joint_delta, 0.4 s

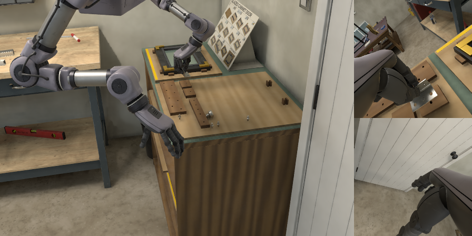R joints -42 14 136 0 -58 8, 257 -318 173, -1 -10 -100, 100 5 -2, 96, tips 15 -12 123, 26 105 124, 5 106 125, -16 106 122, -40 102 103. L joints -44 48 119 63 -93 -133, 78 404 92, 0 0 -100, 87 49 1, 0, tips 15 -40 124, 21 -52 126, 5 -51 125, -12 -42 56, -28 -40 51. Torso joints 678. Base. Camera 647 -1213 843, -30 81 -51, 94 33 -4

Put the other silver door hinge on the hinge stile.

R497502500500502503500t500500500 L498500501500501500500t502482492i499511496m500509496r500500501l500500501 B490494510
